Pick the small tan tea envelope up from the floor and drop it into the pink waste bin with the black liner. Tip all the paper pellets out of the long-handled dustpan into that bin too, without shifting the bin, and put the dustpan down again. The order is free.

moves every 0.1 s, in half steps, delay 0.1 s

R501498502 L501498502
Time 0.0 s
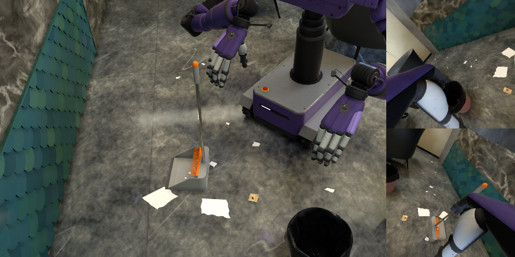C543 R529831694500600500432500427168t526482716i537682718m507683719r478684713l451681680e482813799 L626846576500600500568500573168t526518716i537318718m507317719r478316713l451319680e737838651

Li499500500m500503500
Li496500500m500534497r500518502l500504502
Li493500499m501577474r501572489l503539511
Li492500499m503594433r503603448l510593492
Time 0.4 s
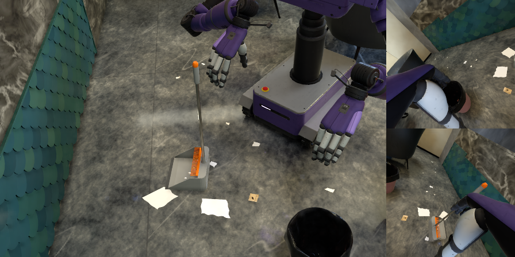C543 R529831694500600500432500427168t526482716i537682718m507683719r478684713l451681680e482813799 L626846576500600500568500573155t526518716i533318718m507356714r478343714l452330685e737838651

Li494500499m503568425r504588407l513606444
Lm503528447r504540419l509568421
Ll502519437
Lm501502489l500499476
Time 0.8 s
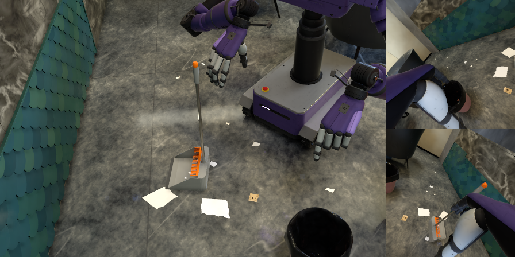C543 R529831694500600500432500427168t526482716i537682718m507683719r478684713l451681680e482813799 L626846576500600500568500573122t526519716i527318717m511423638r482430619l462434615e737838651

Lm500500492r500500497l500497492
L494508505t500497501i500503501m500500494r500500498l501499495
L478528514500496500500l501500497
L461550524500492500500t500496501i499507502l501500498
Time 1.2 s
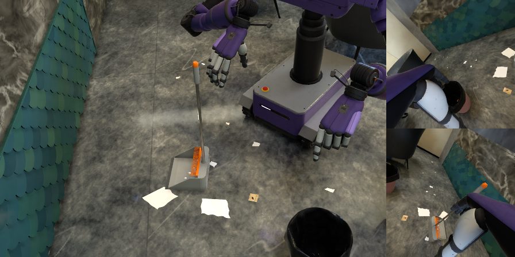C543 R529831694500600500432500427168t526482716i537682718m507683719r478684713l451681680e482813799 L624848577500600500568500574118t526517717i527320718m511424630r483430616l462432605e736839652

L449564533500492500500t500495501
L442572536498492501500t500493501i500509501
L438574536496490502500
L437574539498490501500t499489500i500510500
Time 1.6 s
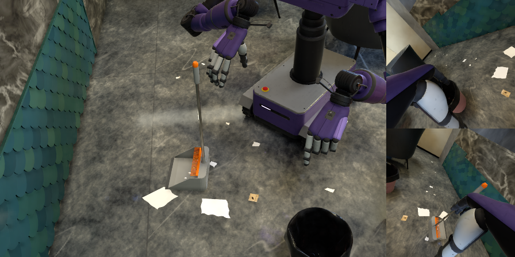C543 R529831694500600500432500427168t526482716i537682718m507683719r478684713l451681680e482813799 L612864583501600501562499579106t527509718i527330719m511424630r483430616l463432605e728846659

L437574539498490501500t500490500i500505500
L439576538496492502500t500491499i500510500
L439576540496492502500t500492500i500505500
L439576538497490504500t500490500i500511500
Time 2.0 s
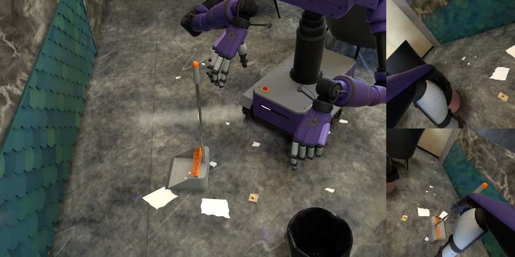C543 R529831694500600500432500427168t526482716i537682718m507683719r478684713l451681680e482813799 L599880591501600501556499583089t526497718i527341719m511424630r483430616l463432605e719853668

L437574539497490504500t500497500i500503500m500500499r500499499l500500499
L437576539497492504500t500493500i500508500m500500496r500499496l500499496
L439574538496492502500t500497500m500500499r500499500l501500500
L439574538496490502500t500489500i500512500m500500501r500500501l501500501
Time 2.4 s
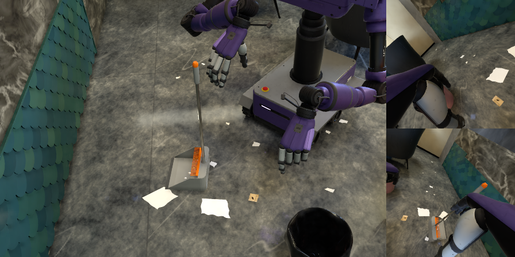C543 R529831694500600500432500427168t526482716i537682718m507683719r478684713l451681680e482813799 L586896598501600501550498587077t526489718i527349720m511424628r483429613l462431602e708858677

L439574538497490504500t500490500i500511500
L437576539497490504500t500490500i500512500
L439574538496490502500t500491500i500505500e455506523
L437574539496490502500t500490500i500510500e464496496
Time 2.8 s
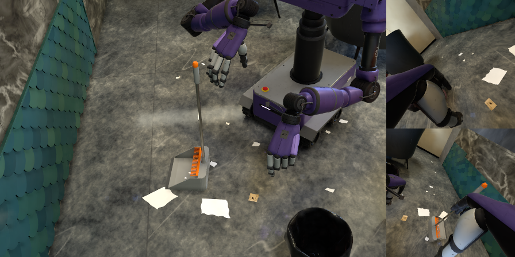C543 R529831694500600500432500427168t526482716i537682718m507683719r478684713l451681680e482813799 L573913606502600502542498590059t527478718i527362720m511424630r483429616l463431605e697861685

L439574535497490504500t500491500i500505500e472490476
L444580535497492504500t500491496i500511490e472488472
L453584531497494504500t500490490i500505494e469488478
L452584529498494505500t501491486i500506491e463488485
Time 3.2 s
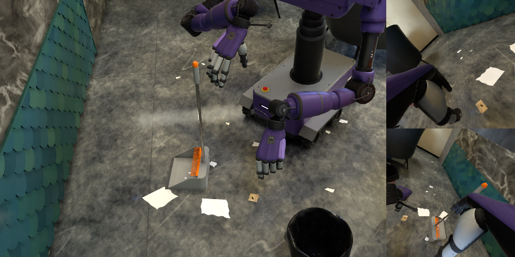C543 R529831694500600500432500427168t526482716i537682718m507683719r478684713l451681680e482813799 L561931613502600500536499593040t527465714i527373712m511424630r483429616l463431605e690859681

L454586528501494506500t500496492i501504491e457488486
L463586524500494504500t499501500i501505491e455494500
L479588515t500498498i501503492e460500514
L489582510t501496495i500500501e471502517
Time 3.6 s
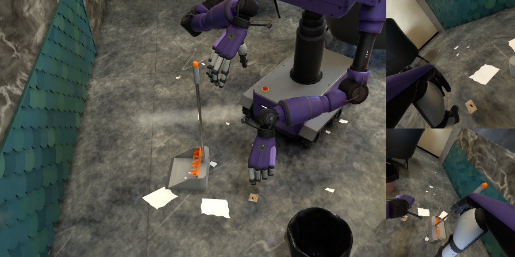C543 R529831694500600500432500427168t526482716i537682718m507683719r478684713l451681680e482813799 L553950617503600501532499595034t527461707i528378703m511424630r483429616l463431605e681858680

L497570504t501493495i500503501m500500497r500500498l500500498e480500513
L499548503t500499496i500501498m500500501r500501500l500501500
Lt500499501i500502498m500501500r500500499l500500499
L502500499t500497501i501504498m500500497r500499497l501499497
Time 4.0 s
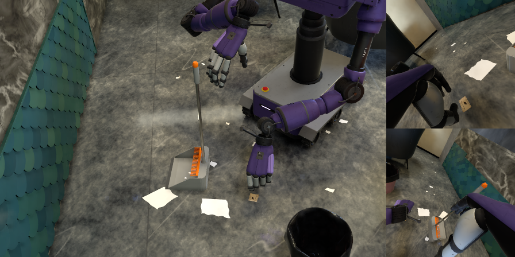C543 R529831694500600500432500427168t526482716i537682718m507683719r478684713l451681680e482813799 L552961618501600501532499595028t527456701i528380701m511424630r483430615l462432604e679858682

Lt501501498i500499499m500500501r500500501l501500500
Lt500500499i500501499m500499500r500500501
L500508500t500503498i499497499m500500503r500500503
L499526498t500501499l500500501
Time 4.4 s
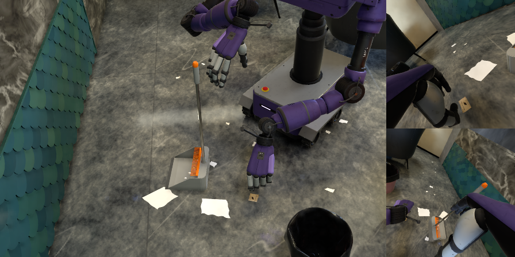C543 R529831694500600500432500427168t526482716i537682718m507683719r478684713l451681680e482813799 L552962618500600500532500595028t528456701i528381701m511424629r483430615l463432604e679858683

L499544498
L499556498
L496558497
L496562497
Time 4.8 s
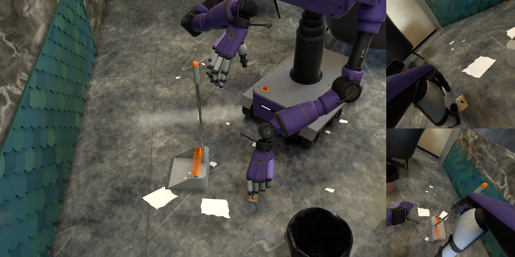C543 R529831694500600500432500427168t526482716i537682718m507683719r478684713l451681680e482813799 L551974617501600501532499595029t528457699i528379700m511424630r483429616l463432604e673857684

L501562497497498504500
L500556500
L501546497
L500538500
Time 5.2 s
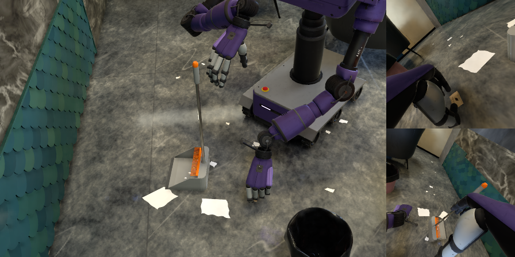C543 R529831694500600500432500427168t526482716i537682718m507683719r478684713l451681680e482813799 L551987616501600501532498595029t528457699i528379700m511424630r483429616l463432604e665855685

L503530501
L501522502
L501510502
L502504504
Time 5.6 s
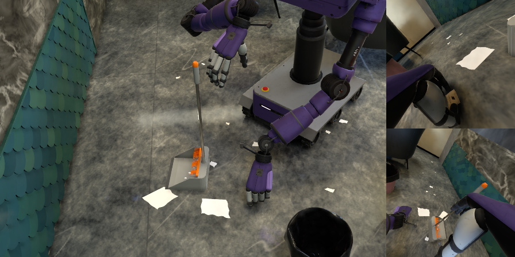C543 R529831694500600500432500427168t526482716i537682718m507683719r478684713l451681680e482813799 L551992616500600500532500595028t528457699i528380700m511424630r483429616l463432604e661854686

Li500499501
hold
hold
Lt501495497i501505498
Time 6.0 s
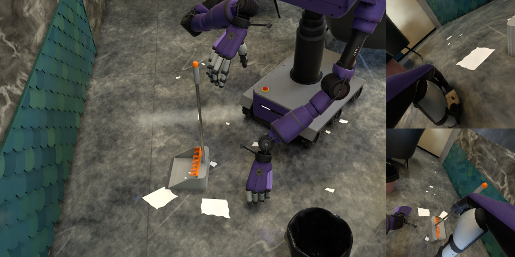C543 R529831694500600500432500427168t526482716i537682718m507683719r478684713l451681680e482813799 L551992616499600500531500595028t528457699i528380700m511424630r483429616l463432604e661854686

hold
hold
Li501505500
hold
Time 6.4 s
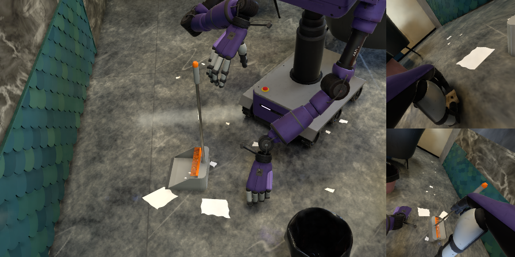C543 R529831694500600500432500427168t526482716i537682718m507683719r478684713l451681680e482813799 L551993616500600500531500595022t529452696i529384698m511424630r483429616l463432604e661854686

Li500505500
Lt500504501i500505500
hold
Lt500503501i501505501
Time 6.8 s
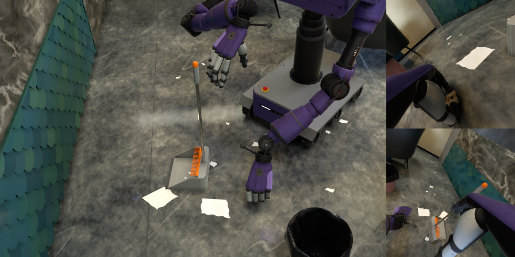C543 R529831694500600500432500427168t526482716i537682718m507683719r478684713l451681680e482813799 L551993616500600500531500595022t529455696i530390698m511424630r483429616l463432604e661854686

Li500505500
Li500505500
Li500505500
Li501505500
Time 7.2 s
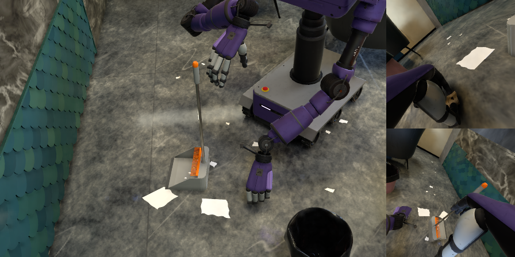C543 R529831694500600500432500427168t526482716i537682718m507683719r478684713l451681680e482813799 L551993616500600500532500595020t529455697i530394698m511424630r483429616l463432604e661854686

Li501505500
Li501505500
Li500505500
Li500505500
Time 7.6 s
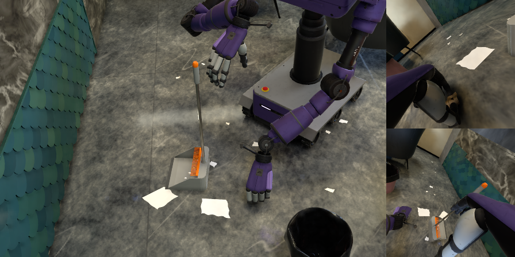C543 R529831694500600500432500427168t526482716i537682718m507683719r478684713l451681680e482813799 L551993616500600500532500595017t529455697i531400698m511424630r483429616l463432604e661854686

Li500505500
Li500505500
Li500505500
Li501505500
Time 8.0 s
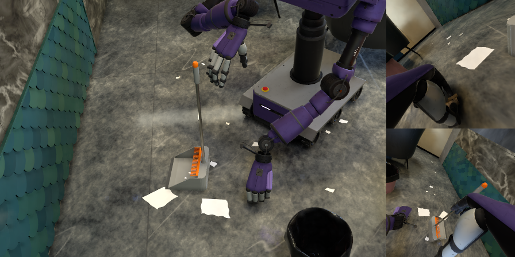C543 R529831694500600500432500427168t526482716i537682718m507683719r478684713l451681680e482813799 L551993616500600500532500595014t529455697i532405698m511424630r483429616l463432604e661854686

Li501505500
Li501505500
Li499500500
Lt500495498i500504498m500500498r500500498l501500498
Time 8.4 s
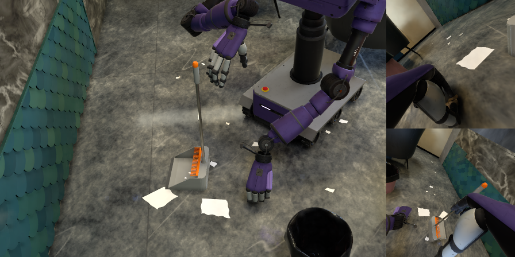C543 R529831694500600500432500427168t526482716i537682718m507683719r478684713l451681680e482813799 L551993616500600500532500595012t529455697i533410698m511424630r483429616l463432604e661854686

Lt501488496i502509495m500500494r500500495l501499495
Lt501484495i503514492r500500495
Lm500500494r500500495l501499496
Lt501487497i501508496m500500494r500500495l501499496
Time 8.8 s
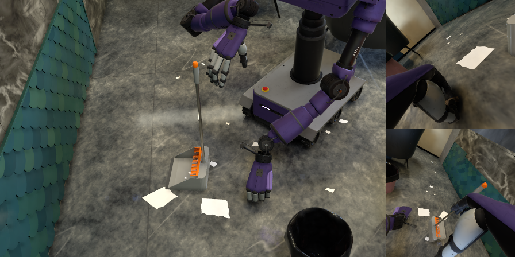C543 R529831694500600500432500427168t526482716i537682718m507683719r478684713l451681680e482813799 L551993616500600500532500595000t530443693i534419693m511424623r483430610l463431599e661854686

Lt501488498r500499495l501499496
Lt501488498m500500495r499499495l501499496
Lt502487497m500500495r499499495l500499496
Lm500500495r499499495l500499496
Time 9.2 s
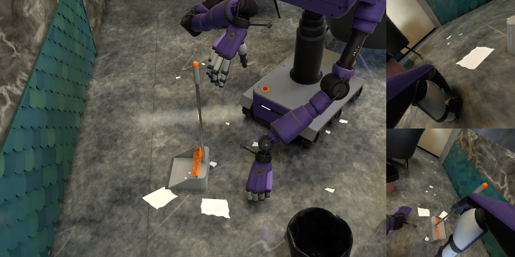C543 R529831694500600500432500427168t526482716i537682718m507683719r478684713l451681680e482813799 L551993616500600500532500595000t529442695i534417694m512424617r483429604l463429594e661854686

Li502509495m500500495r500499495l500499496
L503496501t502487496m500499496r500498496l500499497
Lm500498497l500499497
Lm500498498r499498498l500499498
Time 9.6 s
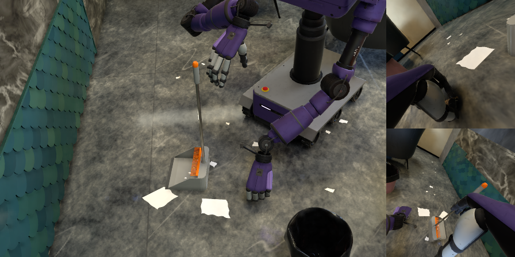C543 R529831694500600500432500427168t526482716i537682718m507683719r478684713l451681680e482813799 L551993617500600500531500595000t529441695i535417695m512423611r483428599l462428590e661854686

L500496500r499497499l500499499
Lm500499499r499497499
L500490500e481490489
L500482500
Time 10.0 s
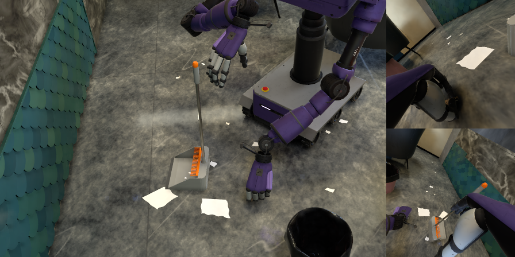C543 R529831694500600500432500427168t526482716i537682718m507683719r478684713l451681680e482813799 L551992617500600500531500595000t529441695i535417695m512421610r482425598l461427589e662854686

L502472499
L501466502
L500458500
L502450499
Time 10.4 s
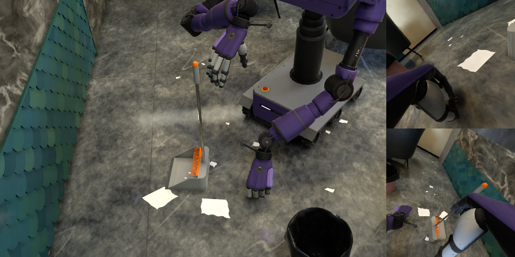C543 R529831694500600500432500427168t526482716i537682718m507683719r478684713l451681680e482813799 L551985616499600499531501595000t529441695i535417695m512421610r482425598l461427589e668856685

L501444502
L500446500
L500464500
hold
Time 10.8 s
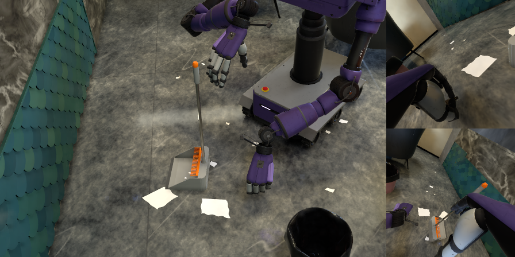C543 R529831694500600500432500427168t526482716i537682718m507683719r478684713l451681680e482813799 L551975616499600499531501595000t529441695i535417695m512421610r482425598l461427589e674858684

hold
hold
hold
hold
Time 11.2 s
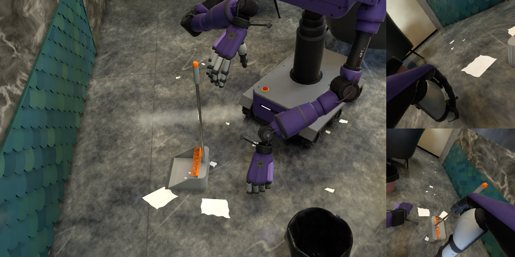C543 R529831694500600500432500427168t526482716i537682718m507683719r478684713l451681680e482813799 L551975616500600500531500595000t529441695i535417695m512421610r482425598l461427589e673857684

L509472487499496498500
L519444470497492499500
L525420456497488499500e514494475
L529416451499486498500e510490470
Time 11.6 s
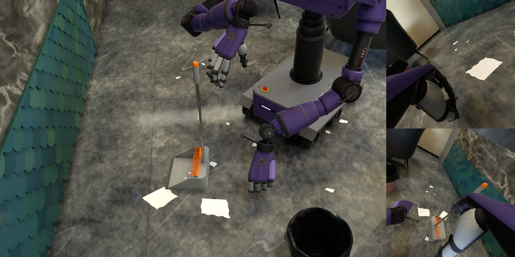C543 R529831694500600500432500427168t526482716i537682718m507683719r478684713l451681680e482813799 L554965611499600498526502596000t530440695i535417695m512421610r482425598l461427589e678858682

L527410448499486498500e503490471
L529408447498486496500e498488474
L529408447498484496500e493486472
L531410446497484495500
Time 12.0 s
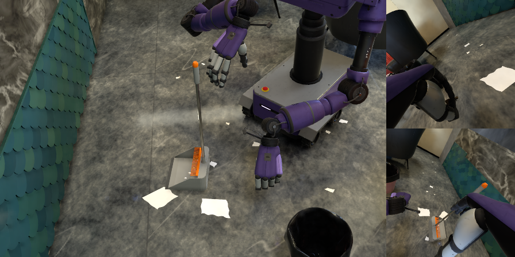C543 R529831694500600500432500427168t526482716i537682718m507683719r478684713l451681680e482813799 L560946600499600496515505599000t530440695i535417695m512421610r482425598l461427589e683857678

L529406447497484495500
L529406447497486495500
L531406446497486495500e483482466
L531408446498484496500e481478463
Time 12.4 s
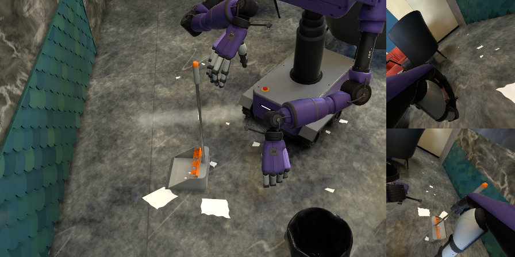C543 R529831694500600500432500427168t526482716i537682718m507683719r478684713l451681680e482813799 L567927589500600493505507600000t530440695i535417695m512421610r482425598l461427589e685855673

L531410446498484496500
L533412441497484495500
L539418431495482496500
L543430426495480496500
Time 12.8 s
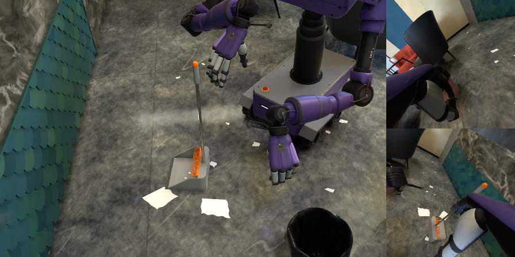C543 R529831694500600500432500427168t526482716i537682718m507683719r478684713l451681680e482813799 L574909576502600491493509599000t530440695i535417695m512421610r482425598l461427589e684851666

L548444417495480496500e478472457
L549458412495480496500e479470455
L552474408495480498500e482470460
L555484409495480498500e482472464
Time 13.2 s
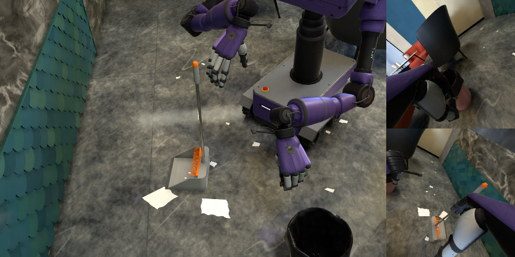C543 R529831694500600500432500427168t526482716i537682718m507683719r478684713l451681680e482813799 L584900558505599489478512597000t530440695i535417695m512421610r482425598l461427589e682846658

L556490407493480499500e481472467
L556496407492482497500e479470468
L556496407490482498500e478468466
L556496407491480500500e476466465
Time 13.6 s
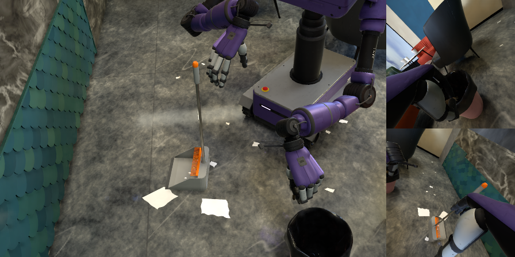C543 R529831694500600500432500427168t526482716i537682718m507683719r478684713l451681680e482813799 L596900538507599487465515593000t530440695i535417695m512421610r482425598l461427589e680840651

L556502407491480500500e471466465
L554512408490482498500e468462467
L550528414488484499500e462460470
L547544425489484501500
